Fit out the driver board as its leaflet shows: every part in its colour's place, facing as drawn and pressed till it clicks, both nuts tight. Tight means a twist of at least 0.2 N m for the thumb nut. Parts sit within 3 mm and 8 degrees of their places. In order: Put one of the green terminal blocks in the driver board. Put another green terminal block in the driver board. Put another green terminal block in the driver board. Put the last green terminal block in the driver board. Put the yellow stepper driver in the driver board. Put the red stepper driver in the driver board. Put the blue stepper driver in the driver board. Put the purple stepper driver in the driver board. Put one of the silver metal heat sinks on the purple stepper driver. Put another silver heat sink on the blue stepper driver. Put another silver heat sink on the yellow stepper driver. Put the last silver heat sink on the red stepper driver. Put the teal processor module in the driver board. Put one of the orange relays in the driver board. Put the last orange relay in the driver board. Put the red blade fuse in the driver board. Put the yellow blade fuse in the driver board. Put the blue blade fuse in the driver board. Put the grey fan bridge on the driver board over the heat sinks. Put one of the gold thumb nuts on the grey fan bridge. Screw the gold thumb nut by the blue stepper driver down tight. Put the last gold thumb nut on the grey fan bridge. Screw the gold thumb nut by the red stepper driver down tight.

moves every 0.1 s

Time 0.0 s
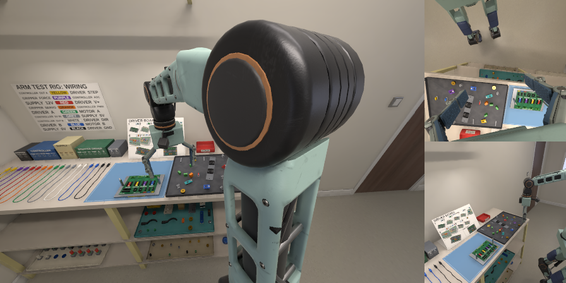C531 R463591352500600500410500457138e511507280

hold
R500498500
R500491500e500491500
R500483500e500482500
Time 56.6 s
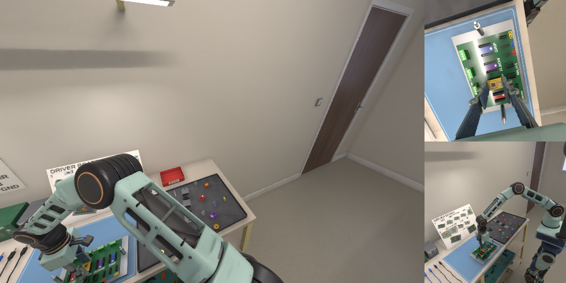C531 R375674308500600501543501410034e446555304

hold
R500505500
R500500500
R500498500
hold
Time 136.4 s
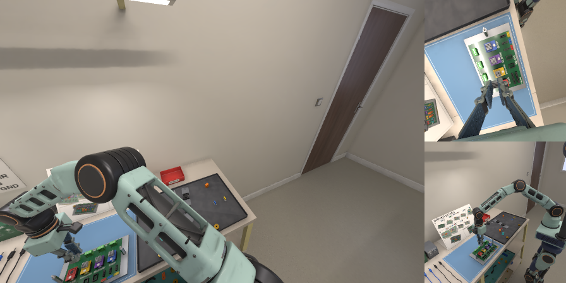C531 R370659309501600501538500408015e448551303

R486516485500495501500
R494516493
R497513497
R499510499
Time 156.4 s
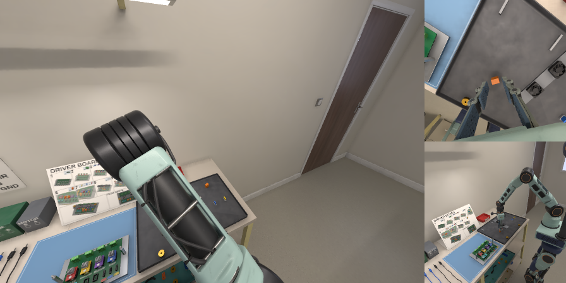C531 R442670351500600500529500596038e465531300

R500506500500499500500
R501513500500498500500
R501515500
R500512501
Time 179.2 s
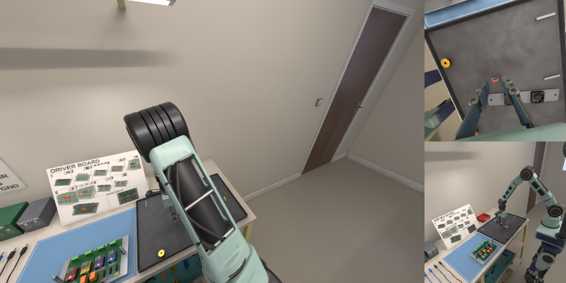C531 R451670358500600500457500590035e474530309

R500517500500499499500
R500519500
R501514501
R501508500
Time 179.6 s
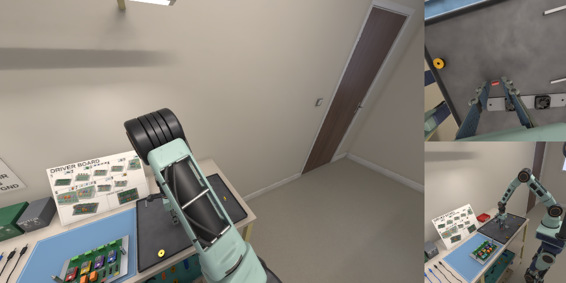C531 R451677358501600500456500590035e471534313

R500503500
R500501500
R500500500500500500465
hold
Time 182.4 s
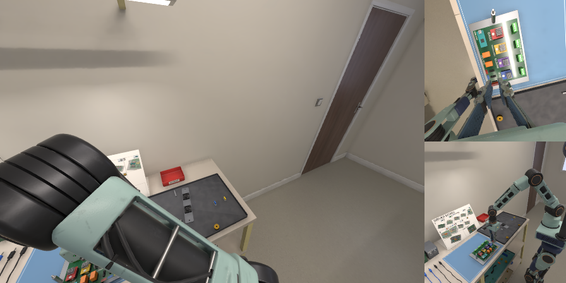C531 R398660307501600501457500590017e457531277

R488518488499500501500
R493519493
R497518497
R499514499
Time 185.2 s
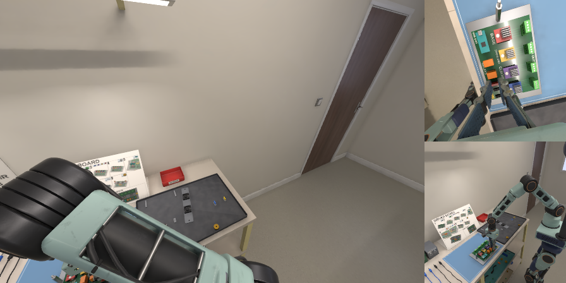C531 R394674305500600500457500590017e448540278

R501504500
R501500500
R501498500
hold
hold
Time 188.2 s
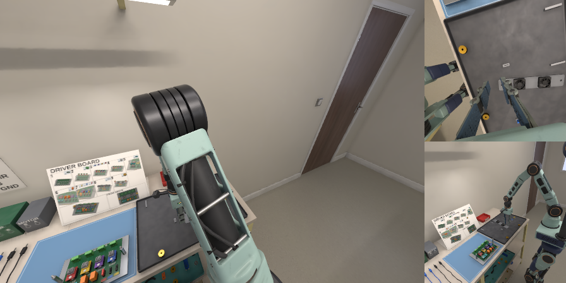C531 R465662352500600499457501590031e483521302

R544501530
R544501530
R544502531
R543502531501499499503e520505521
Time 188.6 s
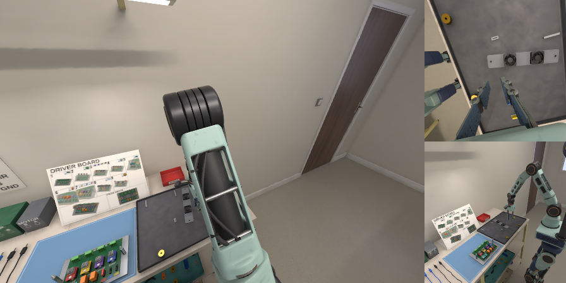C531 R484662366500600499457501590031e491523311

R544502531e521506520
R545502531
R544502530
R543502530
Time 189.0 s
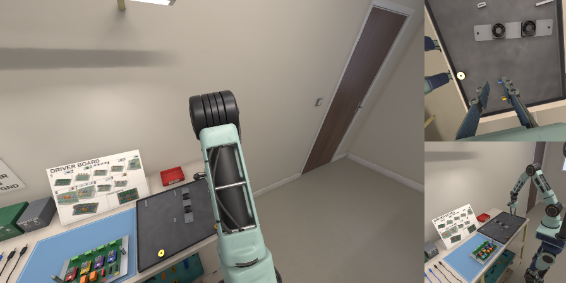C531 R503663379500600500456501590034e500526320

R544503530
R541506528
R528510520
R514513510
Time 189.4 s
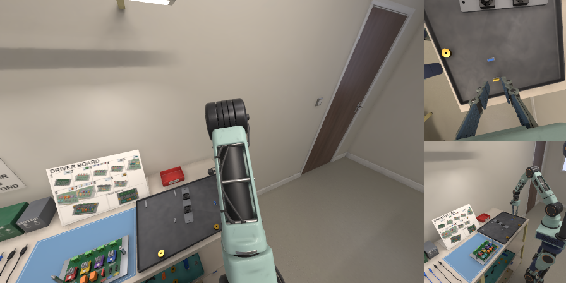C531 R517666388500600499456501590034e507532329

R504511503
R500507501
R500504500
R500503500
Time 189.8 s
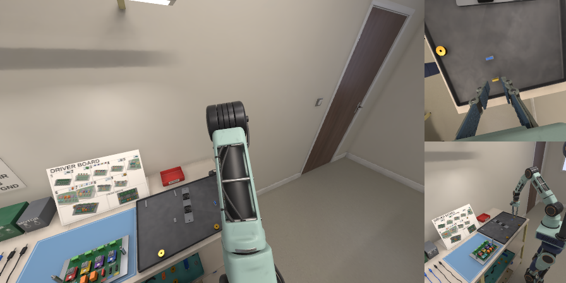C531 R519669389501600500456500590034e508534331

R500502500
hold
hold
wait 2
R500508500
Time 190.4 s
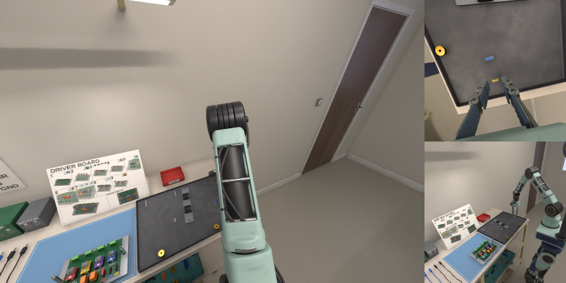C531 R519670389501600500456500590034e508534332

R500516500501499500500
R500517500
R500513500
R500508500
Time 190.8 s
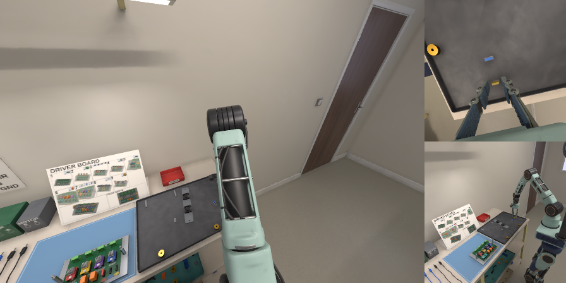C531 R519676389501600501455500590034e508538335

hold
hold
R500500500500500500466
hold
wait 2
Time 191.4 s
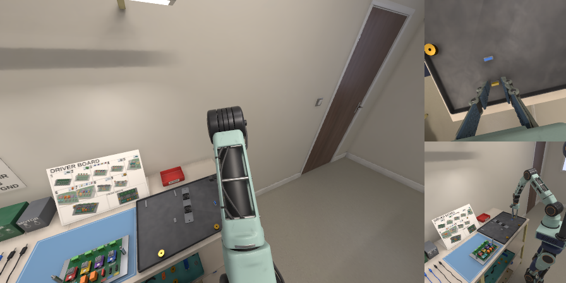C531 R519677390501600501455500590034e508538335

hold
hold
hold
hold
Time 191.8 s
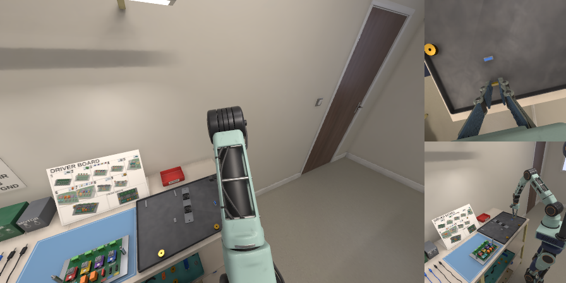C531 R519677390501600501455500590018e508538335

hold
hold
R500487499
R498474498
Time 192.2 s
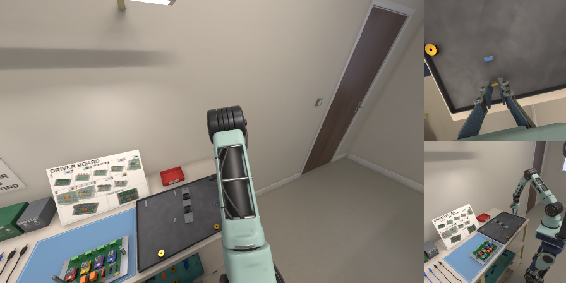C531 R519675389501600501455500590018e508537334

R492466494
R485466489
R473475481
R463487473
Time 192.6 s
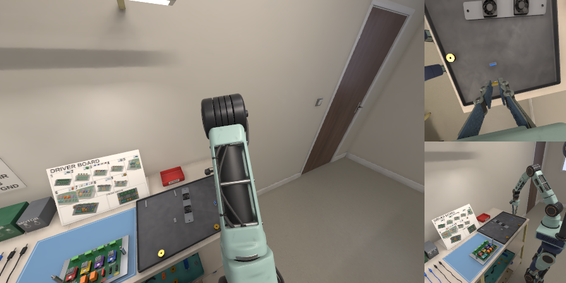C531 R512662385500600501456499590018e504528324

R457495470
R456498470
R457498469
R458498469
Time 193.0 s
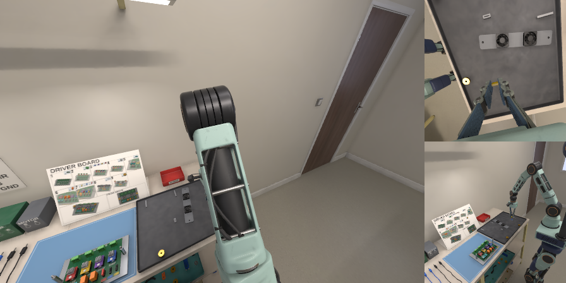C531 R493660371501600501455499590018e496522314

R457498469
R456499470
R457499470
R458498470499501501500
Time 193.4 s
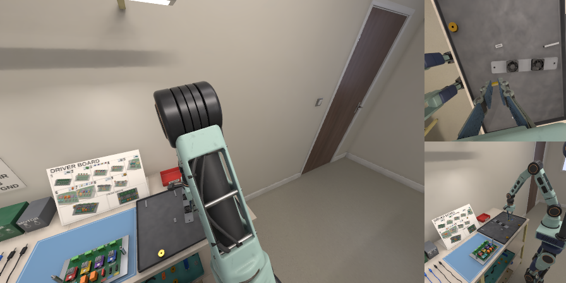C531 R474659358501600501456499590018e488520305

R457498469
R457498469
R457498470
R457498469
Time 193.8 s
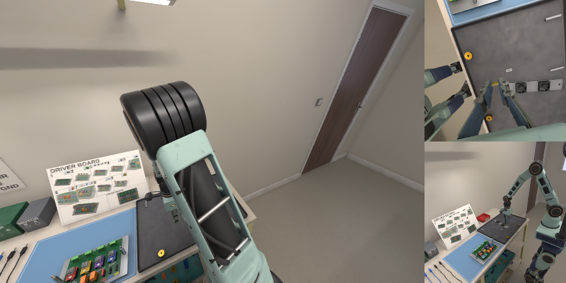C531 R455658345501600501456500590018e482519297

R458499469
R457499469
R457498470
R458498470
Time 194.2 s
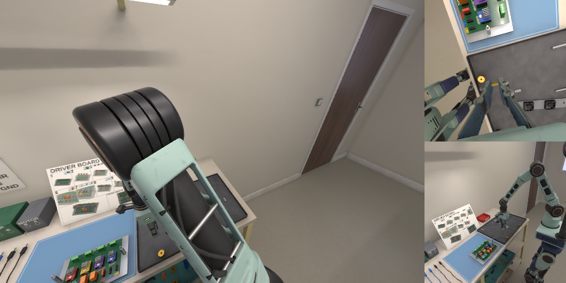C531 R436658331501600501456500590018e475520289

R457498470
R457498470
R457499469
R459501470499501500500
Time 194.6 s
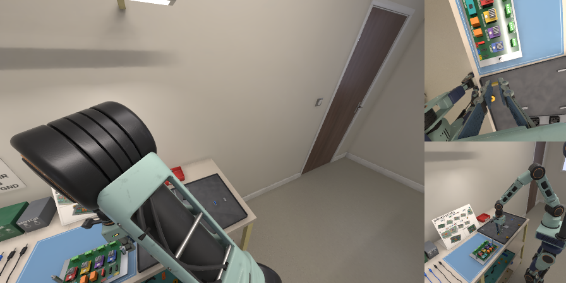C531 R417657318501600501456500590018e467524282

R465507475
R473513481500500501500
R484518489
R491520494
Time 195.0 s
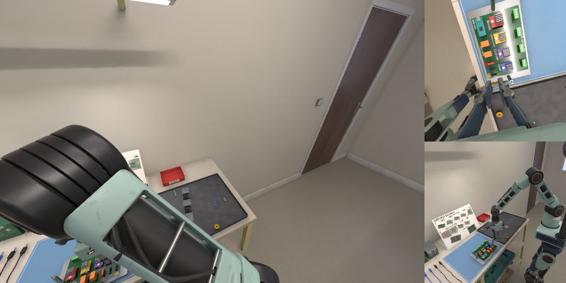C531 R406662309501600501457500590018e459529279

R496518497
R499515499
R500510500
R500506501
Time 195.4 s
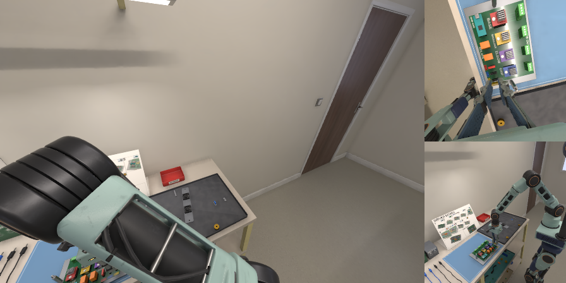C531 R404669308500600500457500590018e455533279

R500503501
hold
R500501500
hold
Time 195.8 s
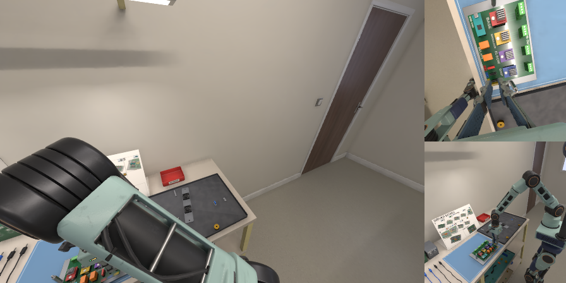C531 R404670309500600501457500590018e455533280

hold
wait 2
R500501500500500499500
R500503500499500499500
R500506500
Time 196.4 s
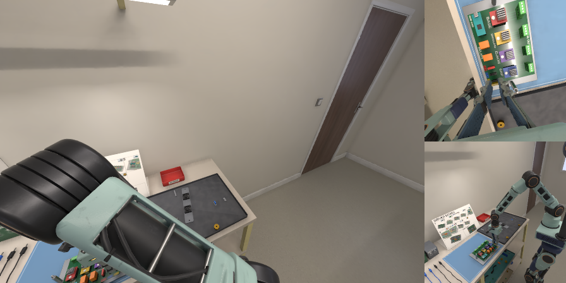C531 R404670309501600500457501590018e454534280

R501508500
R501507498
R501506497
R500506500500500499500
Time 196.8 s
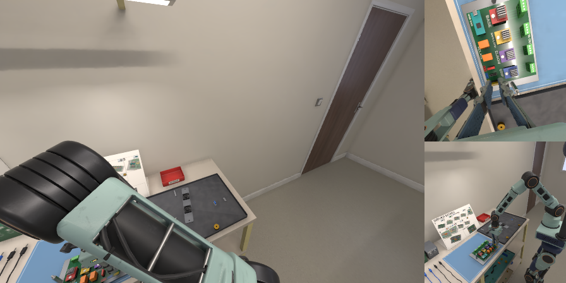C531 R404672309501600500457500590018e453535280

R499506502
R499507502
R500508501
R500510500
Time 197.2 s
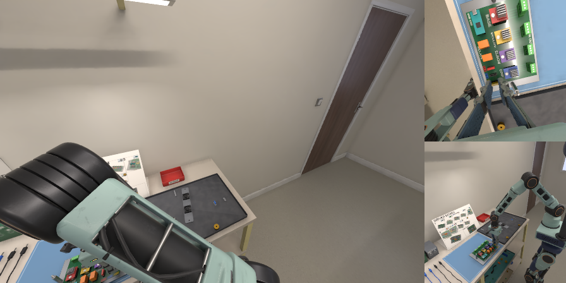C531 R404672309501600500457501590018e452536281

R500511500
R500509500
hold
hold
R500503500
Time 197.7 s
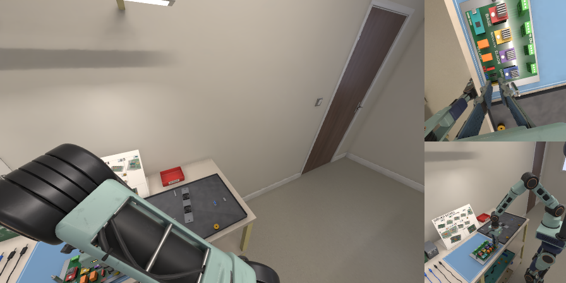C531 R404673309501600500457500590018e452536281

R500499500
R500498500
hold
R500498500
hold
R500498500500500500510
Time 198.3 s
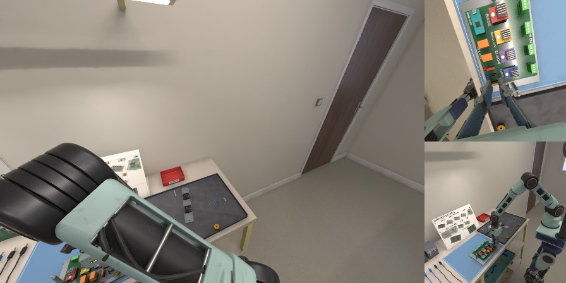C531 R405673309502600500457501590018e453535280

R500498500500500500508
hold
hold
hold
hold
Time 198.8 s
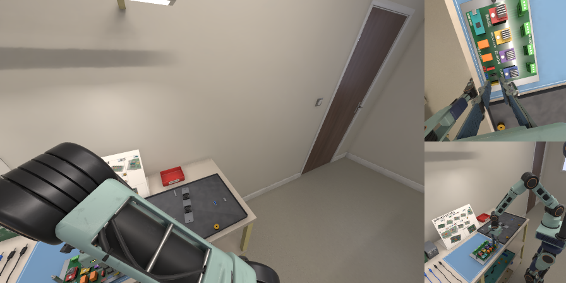C531 R404672309502600500457501590026e453535280

R501487500e508492502
R503475502
R512469509
R522472516
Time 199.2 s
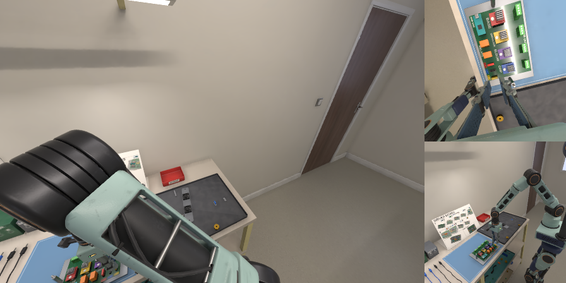C531 R406665309501600500457501590026e459530280

R531483524
R539495530500500500503
R542501532
R542502532
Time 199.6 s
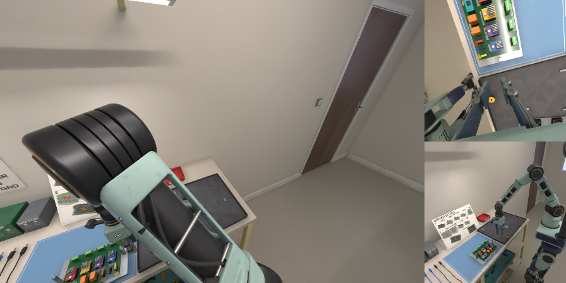C531 R423659322501600500457500590029e468524286

R542502531
R543502532
R542502532
R542502531
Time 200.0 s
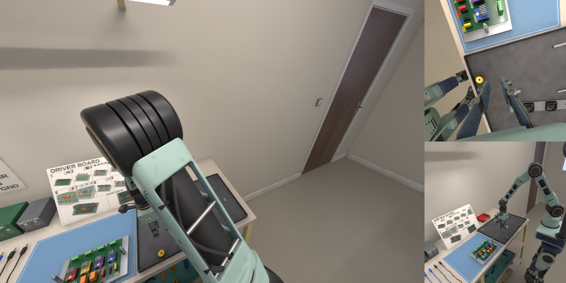C531 R441660336501600500457501590029e475521293

R541502531
R542502532500500500503
R542503532
R542502531
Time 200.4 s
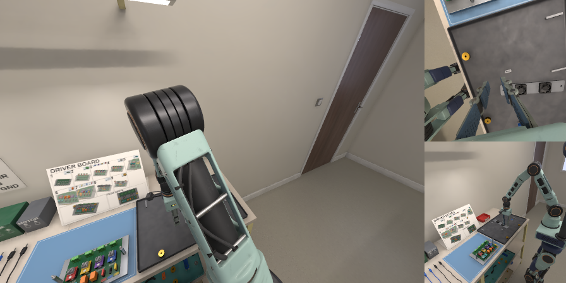C531 R459661350500600499457501590032e482521302

R542502532
R541502531
R542502531
R542502532
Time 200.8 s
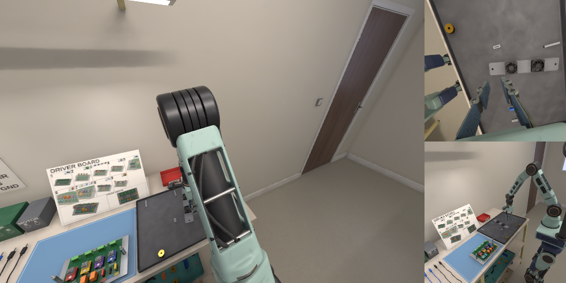C531 R478662363500600499457501590032e490523311

R543502532501500500503
R541502531
R542504531
R538507529
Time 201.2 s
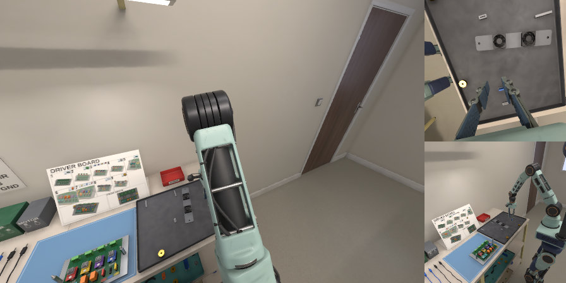C531 R496663377500600500457500590035e497526320

R526511519
R512512509
R503510503
R500508501
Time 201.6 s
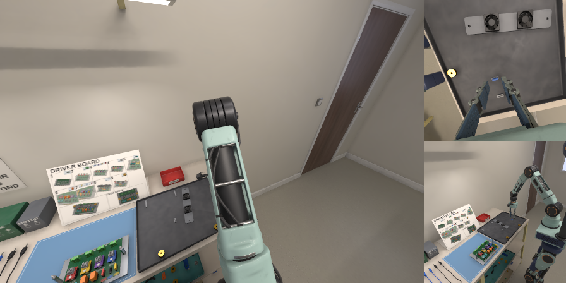C531 R504668382500600499457500590035e500531326

R500505500
R500503500
hold
hold
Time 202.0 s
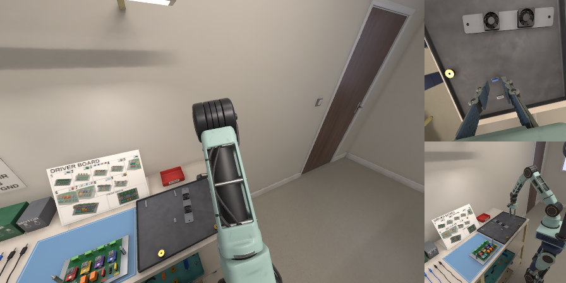C531 R504670383500600500457500590035e500531327

hold
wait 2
R501508500
R501516499
R501518500
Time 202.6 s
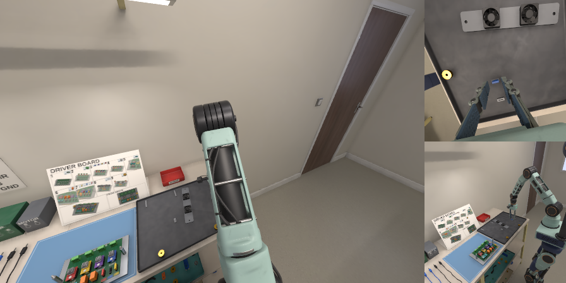C531 R504674382500600500457500590035e500533329

R501514500
R500508500
R500503500
hold
hold
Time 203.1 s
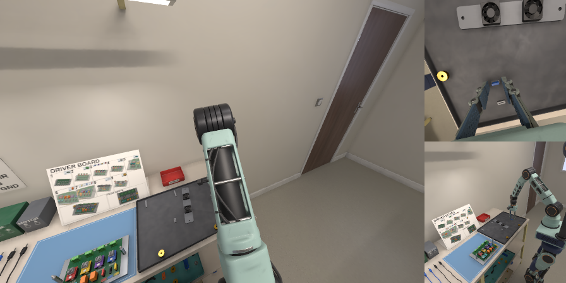C531 R504677382500600500457500590035e500535331

R500500500500500500465
hold
hold
hold
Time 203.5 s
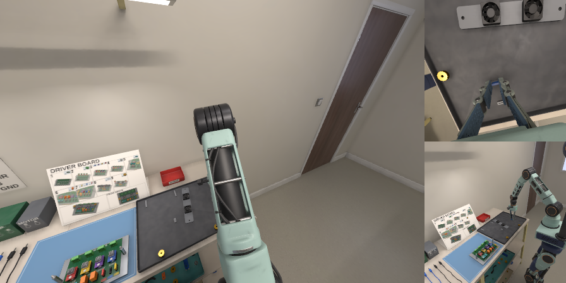C531 R504677382500600500457500590018e500535331

hold
hold
hold
hold
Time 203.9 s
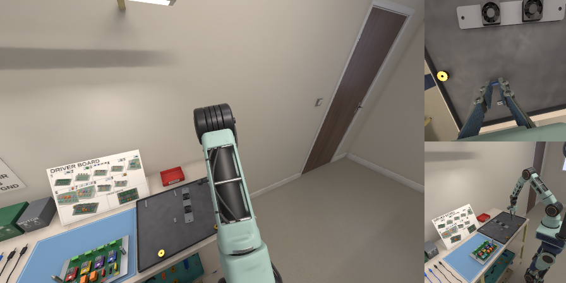C531 R504677382500600500457500590018e500535331

R499487500
R498474499
R493466494
R485466488
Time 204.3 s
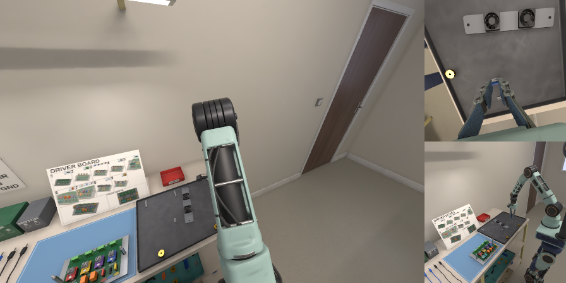C531 R503668381500600500457500590018e500530325

R472476480
R463487473
R458495469
R457497469
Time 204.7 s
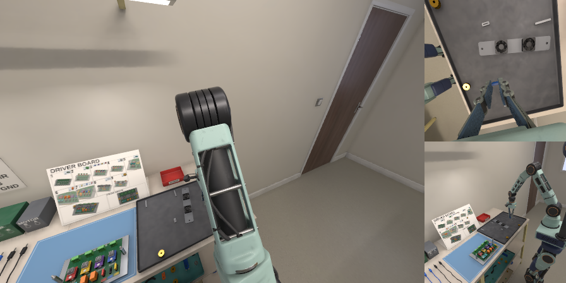C531 R488660371501600500457500590018e494523314

R457498469
R457498468e487494482
R457498468e488495482
R457498468
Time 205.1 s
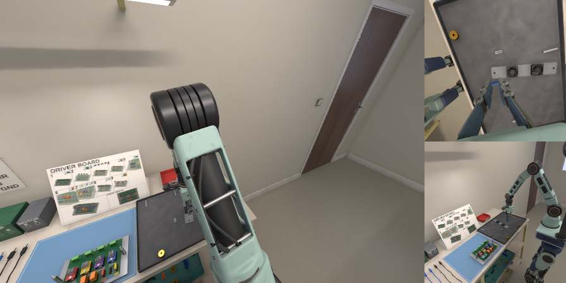C531 R469660357501600500457500590018e487521305

R457498469
R457498469
R458498469
R458498469
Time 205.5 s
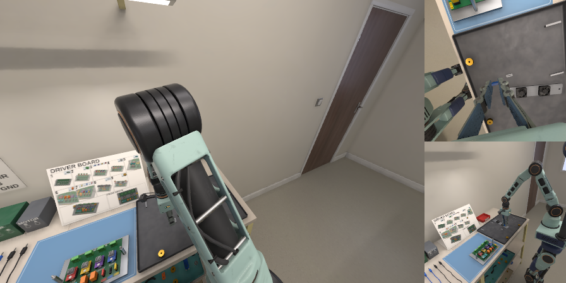C531 R451659343501600501457500590018e480520297

R457498469
R457498468
R457498469
R458499469
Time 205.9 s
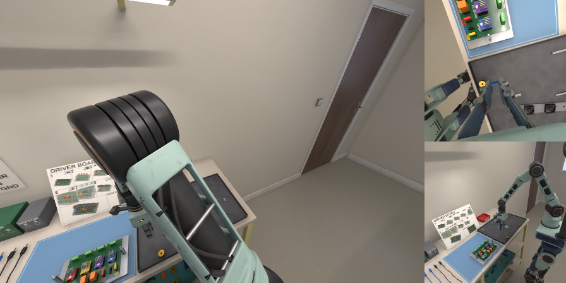C531 R432658330501600501457500590018e473521289

R458499469
R457498468
R458498468
R458499470
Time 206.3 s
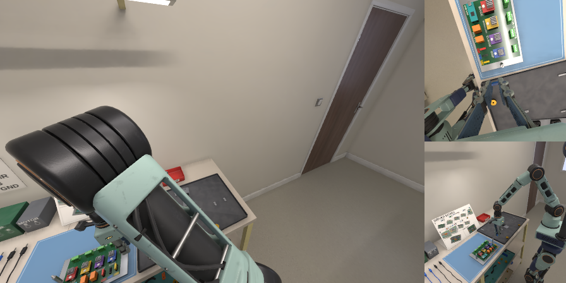C531 R413657316501600501457500590018e465525282

R465506474
R474514481
R483519488
R491520494
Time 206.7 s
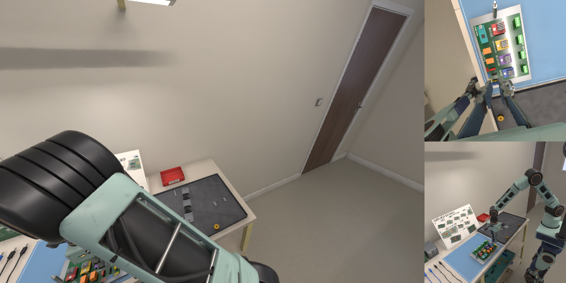C531 R401662307501600500457500590018e457531278

R497518497
R499514499
R500509500
R500506500
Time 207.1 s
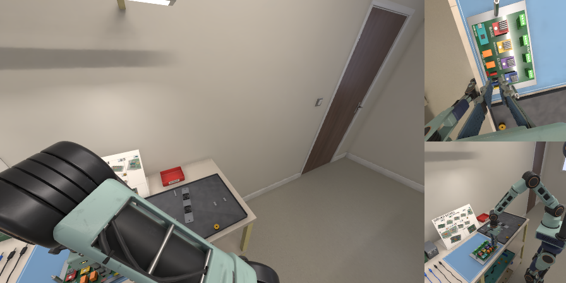C531 R400668306500600500457500590018e453534279

R500504500
hold
hold
R500500500
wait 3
R501503501
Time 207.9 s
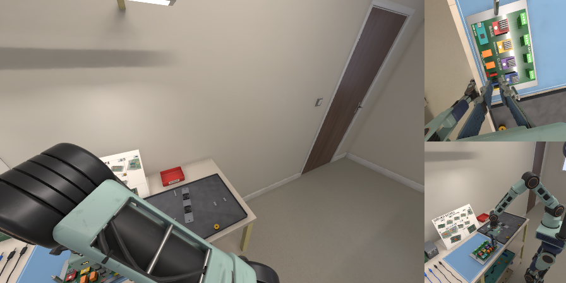C531 R400670306500600500457500590018e453535279

R501505501501500500500
R500507500
R500508500
R501507498
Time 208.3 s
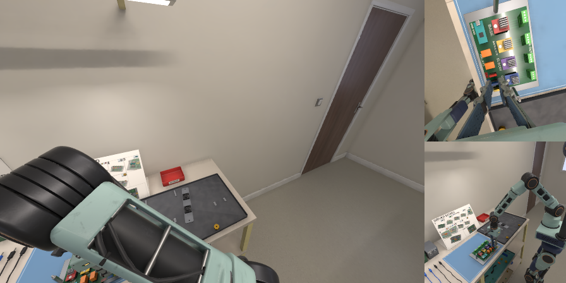C531 R400672307500600501457499590018e452536279

R502508498
R500508500
R499508503
R499507503
